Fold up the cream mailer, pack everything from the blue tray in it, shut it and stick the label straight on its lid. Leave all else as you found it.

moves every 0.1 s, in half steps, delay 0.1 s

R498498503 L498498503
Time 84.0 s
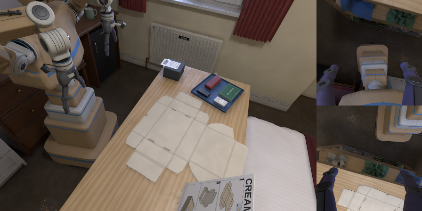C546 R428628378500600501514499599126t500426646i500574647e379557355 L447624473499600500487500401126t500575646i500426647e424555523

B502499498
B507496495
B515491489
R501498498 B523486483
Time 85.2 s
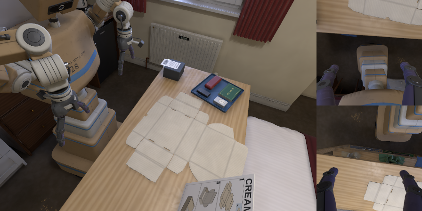C546 R440628337500600501532499595126t500426646i500574647e387557324 L476624428499600501469500405126t500575646i500426647e463555480

B540475470
B536477473
B531480477
B523486483
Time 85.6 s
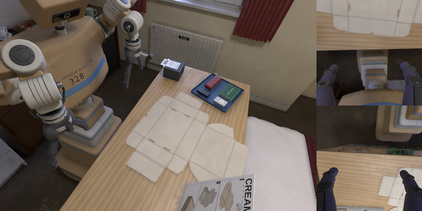C546 R442628321500600501539499592126t500426646i500574647e388557314 L485624409499600501462500407126t500575646i500426647e474555465

B516490487
B509495493
hold
hold
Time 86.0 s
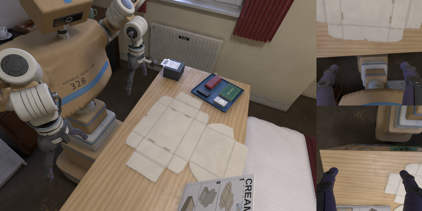C546 R443628315500600501542499591126t500426646i500574647e389557307 L488624401499600501459500409126t500575646i500426647e480555456

hold
hold
hold
hold
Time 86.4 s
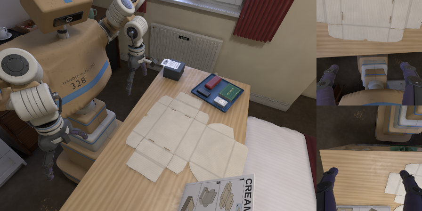C546 R443628315500600501542499591126t500426646i500574647e389557307 L488624401499600501459500409126t500575646i500426647e480555455

hold
R509498511 L511502515498462503500e508498516
R522500521500500497500 L525506527497422505500e519494535
R534502531501500496500 L533508536495402507500e522492545
R537504534502500494500 L532506535495404507500e519492545
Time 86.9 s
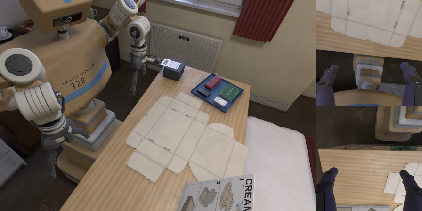C546 R445628317501600501542499591126t500426646i500574647e391557308 L490625404498600499485499401126t500575646i500426647e482554459

R539504535502500494500 L529508535497402508500e519496545
R541502536502500494500 L529506535497402508500e524500546
R542502537502498494500 L531506536495404507500e526506546
R545504537503498492500 L531506536495404507500e529512545
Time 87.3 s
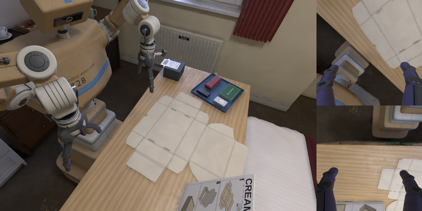C546 R455629324504600502541496591126t500426646i500574647e399556310 L497627411495600493559498419126t500575646i500426647e488554472

R545506537503500492500 L531508536497402508500e524512542
R543504536502500494500 L530508534497402508500e522514538
R543504536502500494500 L529508532497402508500e523516536
R545504537503500492500 L529508532498402506500e516512536
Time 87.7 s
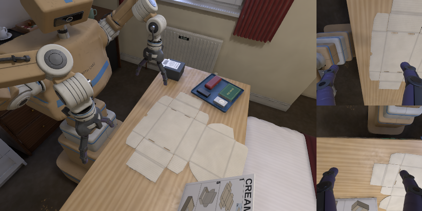C546 R464631331508600503541494591126t500426646i500574647e406556313 L503629417496599487597500475126t500575646i500426647e493556481

R546504535501500491500 L530508534498404506500e513510534
R545504534 L530508534497402505500e511512533
R540502531502498494500 L531506532495402507500e506506529
R534500529502498494500 L530508531497404508500e507506522
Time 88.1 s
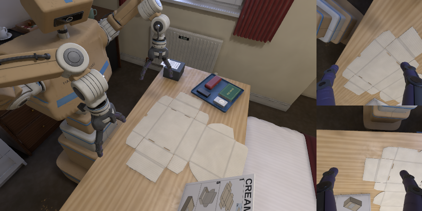C546 R473632337512599504540492591126t500426646i500574647e412556316 L509631423501599484593505536126t500575646i500426647e495558487

R527500521502500494500 L530508531497404508500e509510519
R520500517 L525508530498410506500e503504517
R510500510 L515504520498442503500e497498508
L503500507499478502500
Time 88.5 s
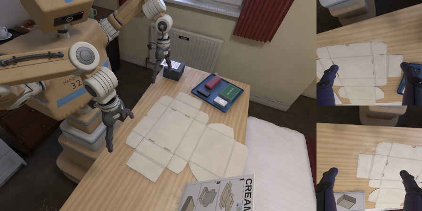C546 R479633342515599505540489591126t500426646i500574647e417557319 L516633428506599485550510586126t500575646i500426647e495559492

R497498500 L497498500500496500500
hold
hold
hold
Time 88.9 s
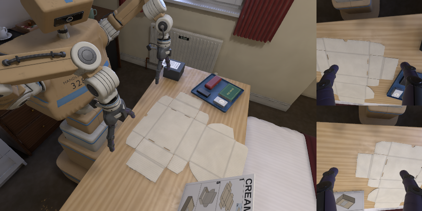C546 R480633343515599505540489591126t500426646i500574647e417557319 L517634429507599485541511591126t500575646i500426647e495559493

R497496500 L496496502
R494494501
hold
hold
hold
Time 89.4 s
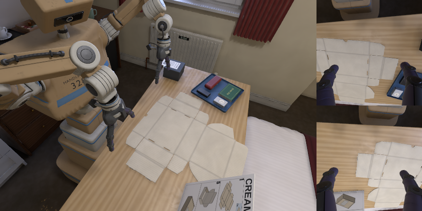C546 R480632343515599505540489591126t500426646i500574647e417557319 L517633429507599485541511590126t500575646i500426647e495558493

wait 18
R521516495499502492500t500505500i500494500 L523514492496502495500t500495500i500506500
R546536491498502486500t500512500i500488500 L550530484491504489500t500488500i500512500
R565552492496504482500t500512500i500489500 L575546477488506486500t500488500i500512500
R572556495495504479500t500510499i500490499 L582550477486506485500t500490500i500511500
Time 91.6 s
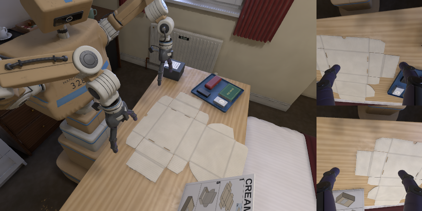C546 R486637341521598504540488591115t500434646i500565647e421561318 L523638427511598481544512589115t500566646i500435647e499563492

R575558494495504477500t500507500i500489500 L586554475486506482500t500493500i500511500
R576558493494504474500t500505500i500489500 L587554474485508480500t500495500i500511500e530546492
R575558492494504474500t500505500i500488500 L585556474484508481500t500495500i500511500e529548491
R573558493496504475500t500506500i500489498 L582556475484506481500t500494499i500511498
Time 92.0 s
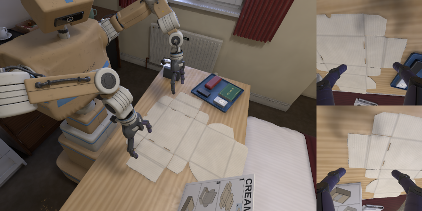C546 R502650340535594500540485590093t500443646i500552647e430569318 L542649421520594472550515585093t500557646i500448647e505572490

R575560492496504475500t500507500i500489494e543550508 L584558471482506480500t500493500i500511494
R572558488495504477500t500508500i500488488 L582556467484508481500t500492500i500512489
R568556484495504479500t500508499i500488486 L578558469487506484500t500492499i500512486
R559552478496502485500t500508496i500496494e536572501 L570558471489504487500t500492496i500504493
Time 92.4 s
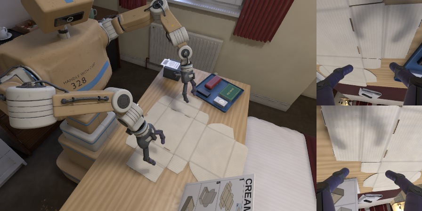C546 R518662337549587496540482590069t500452646i500537639e438580320 L560662415529587461556518581069t500548646i500463639e510584486

R549548476t500508492i500497494 L560554474493502490500t500492493i500503494
R539542476t500509489i500499497 L548546477t500492490i500502497
R522524486t500508490i500498497 L526526487t500492490
R506508495t500503495 L508508496t500497495i500501499
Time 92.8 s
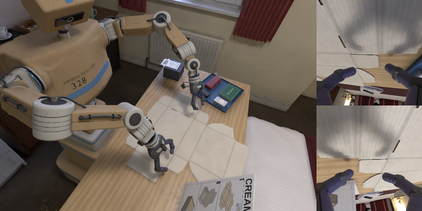C546 R528672333552585494540481590052t500463637i500532631e443590321 L572673410532585458558518580052t500537638i500468631e512594479

Rt500501497 Lt500498497
Rt500501497 Lt500498497
R497500500t500503498i500499500 L497500500
R497516500t500502502i500495499 L498518496500500500500t500499502i500504499
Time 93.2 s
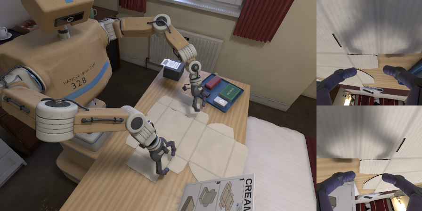C546 R529673333553585494540481590049t500466631i500531631e443590320 L572673409533584457558518580048t500533632i500469631e512594479

R497532500501502498500t500500501i500500501 L499534492t500501501i500499500
R494534501t500501498i500501500 L497534493t500499498i500499500
R492526501t500501497 L494524498
R489512505 L489510505
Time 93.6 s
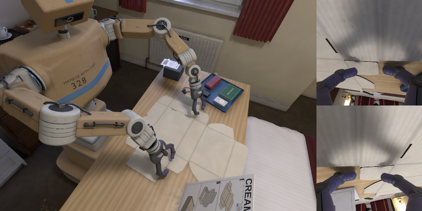C546 R528679333553584494541480589046t500468631i500530631e444594320 L573680408533584457558518580047t500533631i500469630e513599477

R485506507e500520493 L485508507
R483504507e499516492 L481506506
R479504505500498500500 L475506507
R474504502500496500500t500498502 L466506510499496502500t500501502
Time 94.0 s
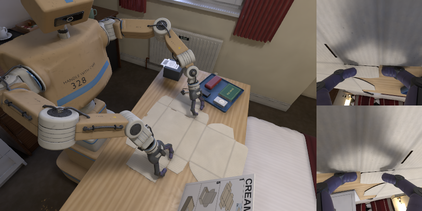C546 R526680333554584494540481589045t500470629i500531631e443595318 L570680409533584457558517579046t500531629i500469630e513598479

R471506499500494500500 L456504510499494502500
R465504497502494501500t500497502 L444506510499492504500
R461504499502492501500t500496502 L437506509499492504500t500502502
R458504500502492501500t500495502 L435506513500490503500t500502502
